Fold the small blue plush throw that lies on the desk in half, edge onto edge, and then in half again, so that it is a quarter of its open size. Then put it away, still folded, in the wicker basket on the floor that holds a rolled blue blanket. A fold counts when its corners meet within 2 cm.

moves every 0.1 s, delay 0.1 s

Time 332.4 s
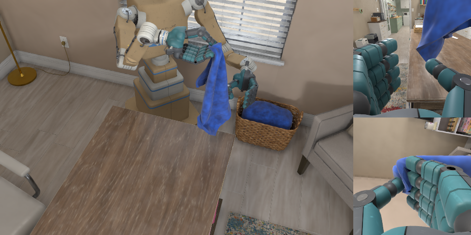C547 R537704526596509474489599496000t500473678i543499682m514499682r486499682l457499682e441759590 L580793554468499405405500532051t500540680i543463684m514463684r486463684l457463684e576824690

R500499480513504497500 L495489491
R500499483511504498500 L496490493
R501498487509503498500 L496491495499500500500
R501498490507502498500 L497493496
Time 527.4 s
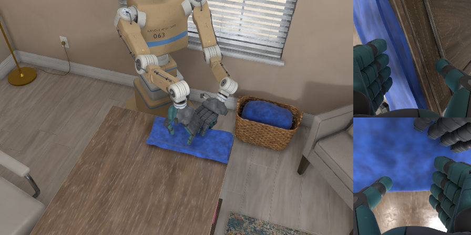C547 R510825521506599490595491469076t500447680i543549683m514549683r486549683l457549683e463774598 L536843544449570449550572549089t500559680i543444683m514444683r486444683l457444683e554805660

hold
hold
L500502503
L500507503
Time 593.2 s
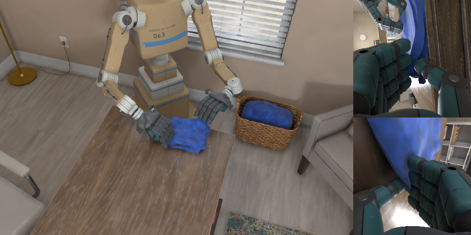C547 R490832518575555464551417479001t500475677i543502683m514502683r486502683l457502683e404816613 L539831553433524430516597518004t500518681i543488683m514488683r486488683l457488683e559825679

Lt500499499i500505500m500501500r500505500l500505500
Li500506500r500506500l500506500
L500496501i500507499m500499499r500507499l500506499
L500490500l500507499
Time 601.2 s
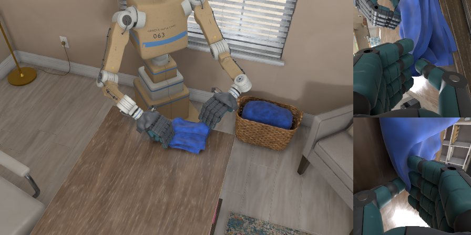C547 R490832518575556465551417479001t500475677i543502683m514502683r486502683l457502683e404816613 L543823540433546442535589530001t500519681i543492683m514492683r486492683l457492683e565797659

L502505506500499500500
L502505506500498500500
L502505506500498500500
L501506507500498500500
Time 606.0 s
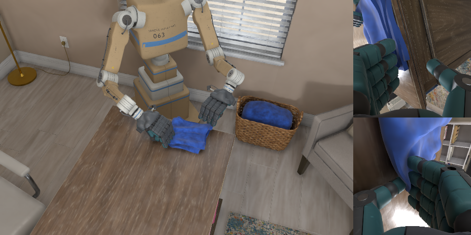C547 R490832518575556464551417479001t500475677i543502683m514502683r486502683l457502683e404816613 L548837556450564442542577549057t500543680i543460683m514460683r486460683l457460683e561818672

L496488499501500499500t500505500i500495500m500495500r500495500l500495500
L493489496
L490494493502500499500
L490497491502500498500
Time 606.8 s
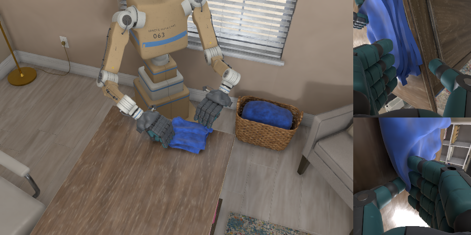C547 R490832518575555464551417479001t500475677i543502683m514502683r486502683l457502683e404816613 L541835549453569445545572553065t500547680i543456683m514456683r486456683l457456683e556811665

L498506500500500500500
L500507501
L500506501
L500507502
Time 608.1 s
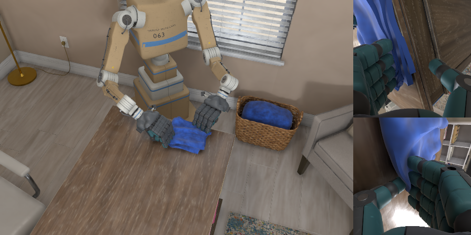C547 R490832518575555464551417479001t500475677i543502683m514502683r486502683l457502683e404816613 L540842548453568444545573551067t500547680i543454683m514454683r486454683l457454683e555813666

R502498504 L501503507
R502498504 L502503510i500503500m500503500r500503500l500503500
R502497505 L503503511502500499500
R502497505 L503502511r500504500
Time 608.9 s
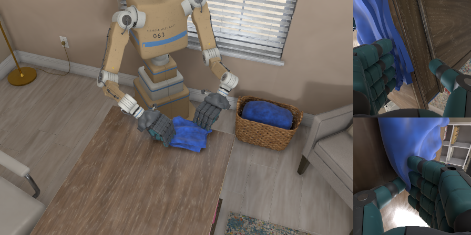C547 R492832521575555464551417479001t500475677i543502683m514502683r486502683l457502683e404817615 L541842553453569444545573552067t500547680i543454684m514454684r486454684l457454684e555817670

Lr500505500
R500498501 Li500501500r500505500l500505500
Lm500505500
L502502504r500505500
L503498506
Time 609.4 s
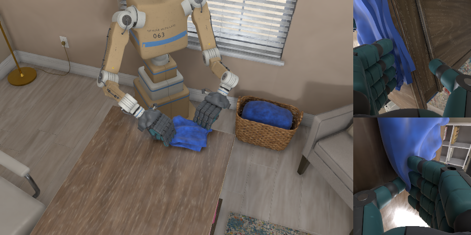C547 R492832521575555465551417479001t500475677i543502683m514502683r486502683l457502683e404817615 L541842554453569444545573552066t500547680i543455684m514455684r486455684l457455684e556817670

L503493508
L503491509l500505499
R500497502 L503490510m500502499
L503490511m500499499r500503499l500503499
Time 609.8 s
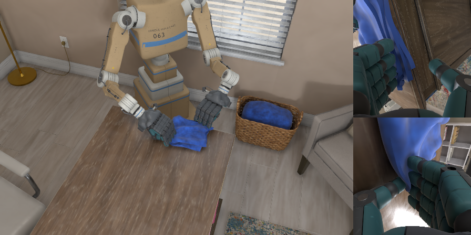C547 R492832521575555465551417479001t500475677i543502683m514502683r486502683l457502683e404817615 L543839556454569445545572553064t500547680i543458684m514458684r486458684l457458684e557818671

L503490511m500498500r500499500l500502500
L504490510r500498500l500498500
L505491509
L506491509r500498500l500498500
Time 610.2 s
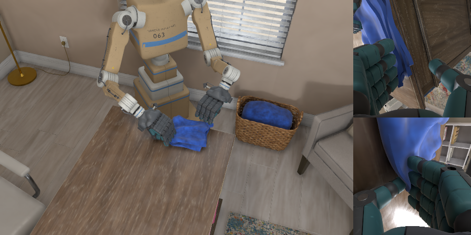C547 R492832521575555465551417479001t500475677i543502683m514502683r486502683l457502683e404817615 L544836560454569445545572553064t500547680i543457684m514457684r486457684l457457684e558820673

L506491509
L506490508
L506490508
L504494506
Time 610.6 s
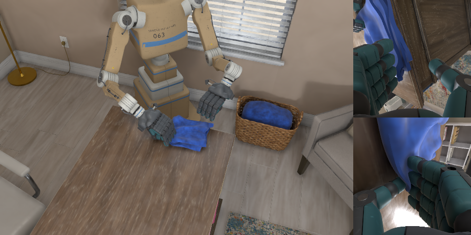C547 R492832521575555465551417479001t500475677i543502683m514502683r486502683l457502683e404817615 L547832563454569445545572553065t500547680i543456684m514456684r486456684l457456684e561820674

hold
L500498501
hold
hold
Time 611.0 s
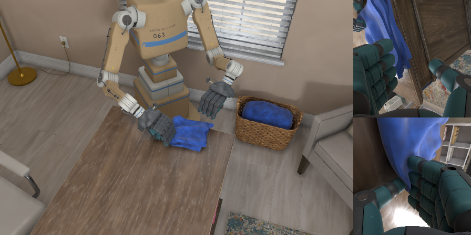C547 R492832521575556465551417479001t500475677i543502683m514502683r486502683l457502683e404817615 L548832564454569445545572553065t500547680i543456684m514456684r486456684l457456684e561820674

hold
hold
L501499501
hold
L500498501
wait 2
L494497505498504502500t500495500i500505500m500505500r500505500l500505500
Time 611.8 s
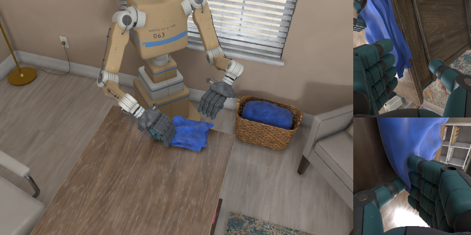C547 R492832521575555465551417479001t500475677i543502683m514502683r486502683l457502683e404817615 L548832564454569445545572553065t500547680i543456684m514456684r486456684l457456684e561819674

L487497509496507504500
L484497511495509505500i500505500m500505500r500505500l500505500
L482497512495510506500i500501500m500501500r500501500l500501500
L481497511495511506500t500491498i500504499m500504499r500504499l500504499
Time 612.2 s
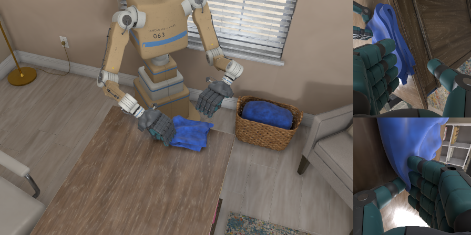C547 R492832521575555465551417479001t500475677i543502683m514502683r486502683l457502683e404817615 L542831567444563447546577544057t500543680i543461684m514461684r486461684l457461684e561822677

L480497509495511507500t500498500i500501500m500501500r500501500l500501500
L478498507495511507500t500494499i500503500m500503500r500503500l500503500
L477499506496511506500t500501500i500500501m500500501r500500501l500500501
L477500505496510506500t500502501
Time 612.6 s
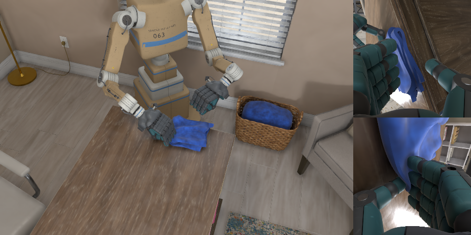C547 R492832521575556465551417479001t500475677i543502683m514502683r486502683l457502683e404817615 L533830571430554453544584530050t500539680i543463683m514463683r486463683l457463683e559823677

L477500504496510506500t500502501i500499500m500499500r500499500l500499500
L480500504497509506500
L483498503498507505500
L491499503499504502500
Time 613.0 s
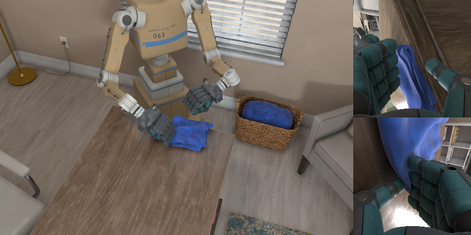C547 R492832521575556465551417479001t500475677i543502683m514502683r486502683l457502683e404817615 L523831572420545461540589520053t500541680i543462684m514462684r486462684l457462684e557823676

hold
hold
hold
L510497500500497500500t500499500
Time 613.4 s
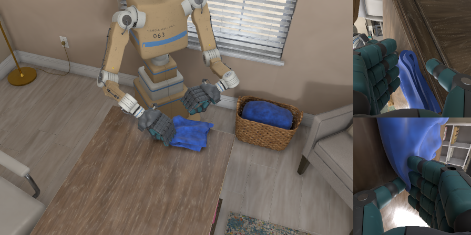C547 R492832521575556465551417479001t500475677i543502683m514502683r486502683l457502683e404817615 L521831572418544463540590518053t500541680i543462684m514462684r486462684l457462684e556823675

L519497498500494499500t500494499i500503500m500503500r500503500l500503500
L525497498501493499500t500498500
L526496498501493499500t500495499
L527496498500492499500t500488497i500505499m500505499r500505499l500505499
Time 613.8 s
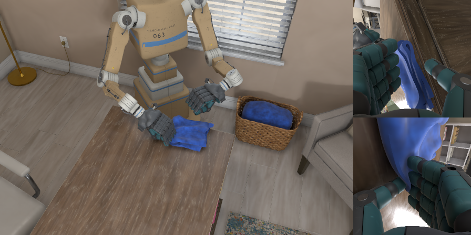C547 R492832521575555465551417479001t500475677i543502683m514502683r486502683l457502683e404817615 L531830570423546456539589523048t500538680i543464684m514464684r486464684l457464684e561822677

L526496497500492499500t500497500i500502500m500502500r500502500l500502500
L526497494500492499500t500501501i500501500m500501500r500501500l500501500
L524496490500493499500
L522496487500493500500
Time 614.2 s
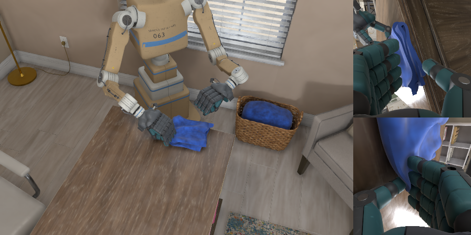C547 R492832521575555465551417479001t500475677i543502683m514502683r486502683l457502683e404817615 L543830567429547447538588528043t500535680i543466683m514466683r486466683l457466683e567821679

L520495484500494500500
L520495483500494500500
L518495482499493500500t500501500
L511497480499494499500
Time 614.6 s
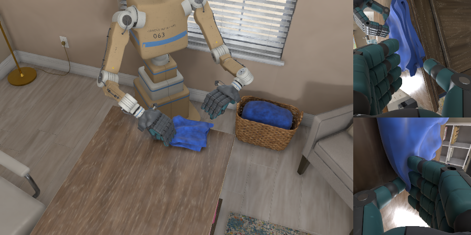C547 R492832521575556464551417479001t500475677i543502683m514502683r486502683l457502683e404817615 L551828558434546441534589531044t500536681i543466683m514466683r486466683l457466683e570815675

L503497478
L497497480500498500500
L494497483
L494498488
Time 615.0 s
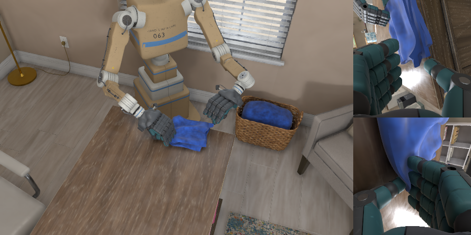C547 R492832521575556464551417479001t500475677i543502683m514502683r486502683l457502683e404817615 L551828549436547439533588533045t500537681i543466683m514466683r486466683l457466683e569808668

L495497491
L496498493
L496497493
L496498493
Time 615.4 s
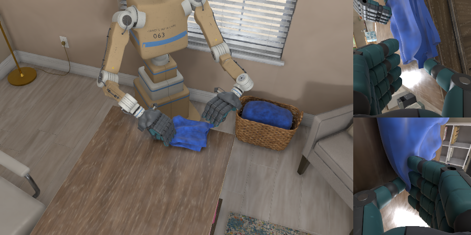C547 R492832521575556464551417479001t500475677i543502683m514502683r486502683l457502683e404817615 L549828544436547439534588533045t500537681i543466683m514466683r486466683l457466683e567804665

L496497493
L497497497
hold
L500498503
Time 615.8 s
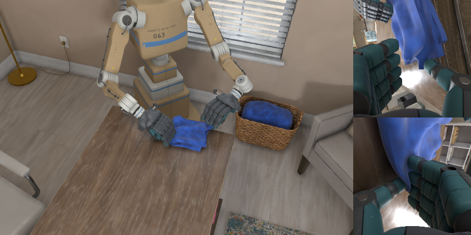C547 R492832521575556465551417479001t500475677i543502683m514502683r486502683l457502683e404817615 L548828542436547439534588532045t500537681i543466683m514466683r486466683l457466683e566802662

hold
Lt500502500i500498500m500498500r500498500l500498500
L502498506t500507500i500493500m500493500r500493500l500493500
L504498510t500513500i500487500m500487500r500487500l500487500
L506498512t500517500i500484500m500484500r500484500l500484500
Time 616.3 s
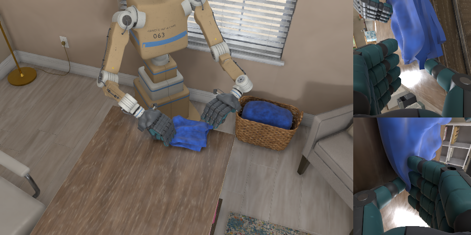C547 R492832521575555465551417479001t500475677i543502683m514502683r486502683l457502683e404817615 L549828543436547439534588533055t500541681i543461683m514461683r486461683l457461683e567804664

L506498512t500520500i500482500m500482500r500482500l500482500
L506498511t500521500i500481500m500481500r500481500l500481500
L505498511t500517500i500485500m500485500r500485500l500485500
L505498512i500491500m500491500r500491500l500491500
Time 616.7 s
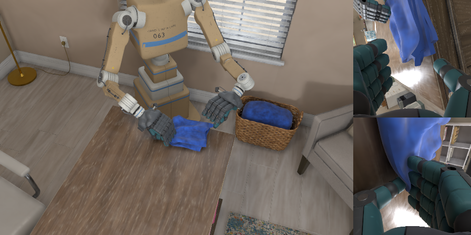C547 R492832521575556465551417479001t500475677i543502683m514502683r486502683l457502683e404817615 L552828547436547439534588533096t500561681i543439684m514439684r486439684l457439684e569807667

L506498512
L504497511502500498500
L502498510504500496500
L499497507504500495500
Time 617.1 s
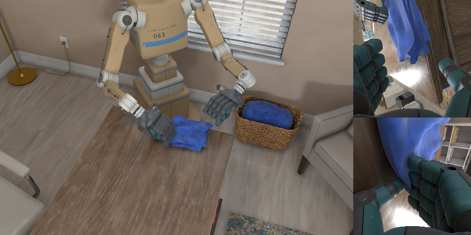C547 R492832521575555465551417479001t500475677i543502683m514502683r486502683l457502683e404817615 L554828551438551440536586535105t500567681i543436684m514436684r486436684l457436684e570809670

L497497505505500495500
L496496504506500495500
L497496503506499495500
L497497503505499494500
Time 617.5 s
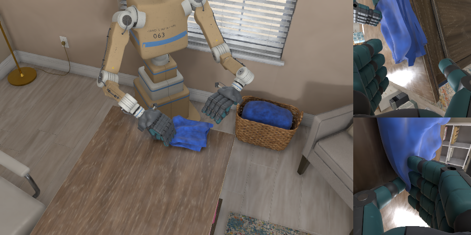C547 R492832521575555465551417479001t500475677i543502683m514502683r486502683l457502683e404817615 L553827553443560444542580542105t500567681i543436684m514436684r486436684l457436684e568808668

L497498504505499494500
L496497504506500495500
L496497503506500495500
L497497503505499494500
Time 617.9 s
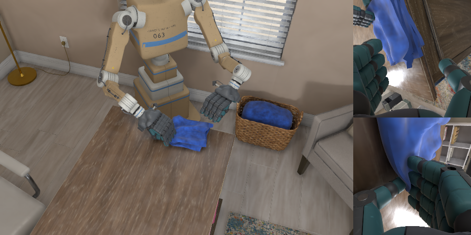C547 R492832521575556464551417479001t500475677i543502683m514502683r486502683l457502683e404817615 L551827553449569449548572549105t500567681i543436684m514436684r486436684l457436684e566806665

L497497504505499494500
hold
L499498502501500499500
hold
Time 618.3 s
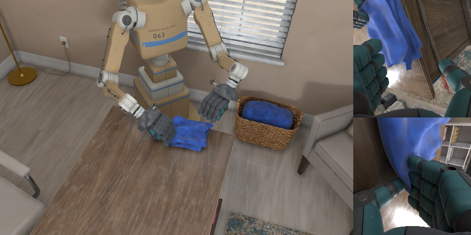C547 R492832521575555465551417479001t500475677i543502683m514502683r486502683l457502683e404817615 L551827554453574452552567553105t500567681i543436684m514436684r486436684l457436684e564805663

L500498502
hold
L497502501
L495507499
L494509498
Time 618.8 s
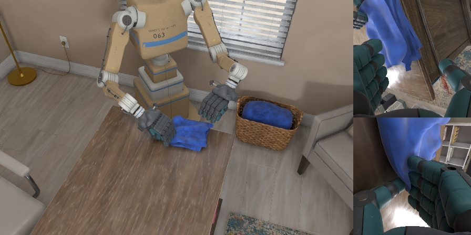C547 R492832521575556465551417479001t500475677i543502683m514502683r486502683l457502683e404817615 L549829554453574452552567553105t500567681i543436684m514436684r486436684l457436684e563805663

L494509498
L494508499500500500500
L496507500
L498506501
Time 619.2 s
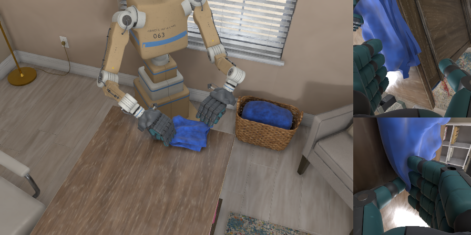C547 R492832521575556465551417479001t500475677i543502683m514502683r486502683l457502683e404817615 L547833552453574452552567553105t500567681i543436684m514436684r486436684l457436684e561806663

L499507501
L499507501
L499506502
L500506502
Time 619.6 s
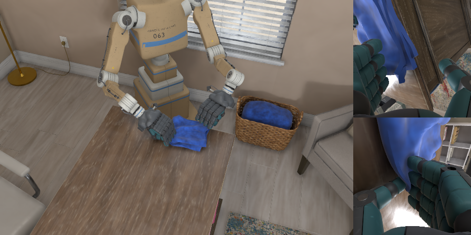C547 R492832521575556465551417479001t500475677i543502683m514502683r486502683l457502683e404817615 L547837552453574452552567553105t500567681i543436684m514436684r486436684l457436684e560807663

L500507502
L500505502
hold
hold
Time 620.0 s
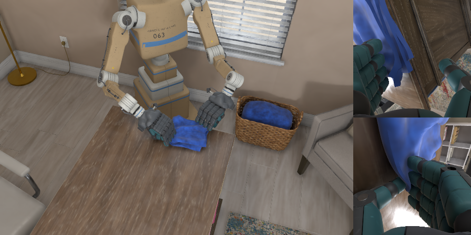C547 R492832521575556465551417479001t500475677i543502683m514502683r486502683l457502683e404817615 L547840552453574452552567553105t500567681i543436684m514436684r486436684l457436684e560808664

L502498504
L505499506
L507499507
L507499506
L506499506
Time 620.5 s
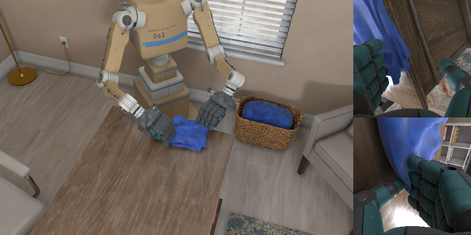C547 R492832521575556465551417479001t500475677i543502683m514502683r486502683l457502683e404817615 L549840554453574452552567553105t500567681i543436684m514436684r486436684l457436684e561809665

L505499506
L503499504
hold
L500498502
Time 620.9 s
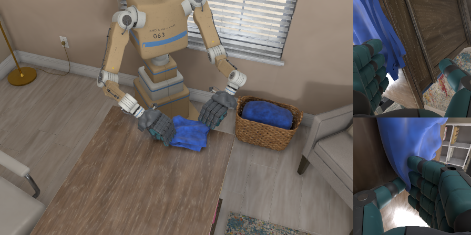C547 R492832521575555465551417479001t500475677i543502683m514502683r486502683l457502683e404817615 L551840555453574452552567553105t500567681i543436684m514436684r486436684l457436684e562809666

hold
hold
L503500503
L505502504
L506501504
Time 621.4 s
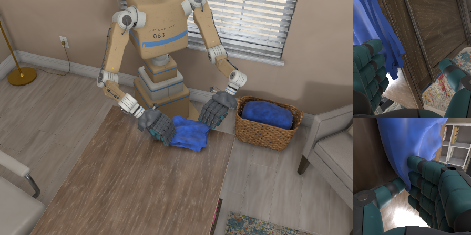C547 R492832521575556465551417479001t500475677i543502683m514502683r486502683l457502683e404817615 L552841555453574452552567553105t500567681i543436684m514436684r486436684l457436684e563810666

L506499504
L507499504
L507499504
hold
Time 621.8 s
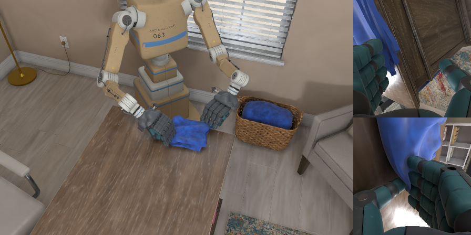C547 R492832521575555465551417479001t500475677i543502683m514502683r486502683l457502683e404817615 L555842556453574452552567553105t500567681i543436684m514436684r486436684l457436684e565810667

hold
L500498502
L500498502
L500497502
L500493502
L500487503
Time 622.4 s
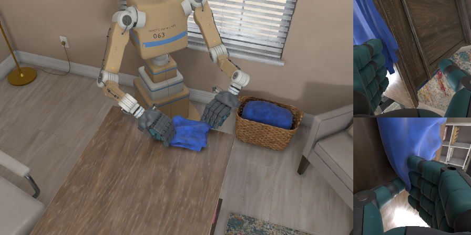C547 R492832521575556465551417479001t500475677i543502683m514502683r486502683l457502683e404817615 L555841556453574452552567553105t500567681i543436684m514436684r486436684l457436684e565810667

L500484503
L500484503
L500485503
L501486502
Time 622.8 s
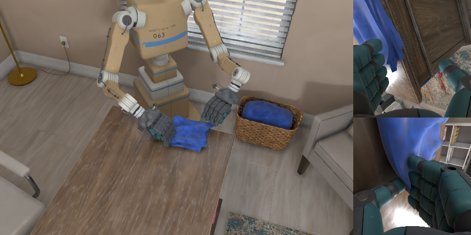C547 R492832521575555465551417479001t500475677i543502683m514502683r486502683l457502683e404817615 L555835557453574452552567553105t500567681i543436684m514436684r486436684l457436684e566808667

L501491502
hold
hold
R504488503 L501496505498500502500
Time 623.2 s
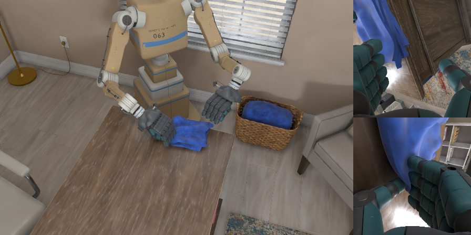C547 R492832521575556465551417479001t500475677i543502683m514502683r486502683l457502683e404817615 L555833557453574452552567553105t500567681i543436684m514436684r486436684l457436684e566808666

R507478504 L502494508496500504500
R510470505499501501500 L503494510495500505500
R510469505499501501500 L503494511494500506500
R510469504499500501500 L503494511494500506500
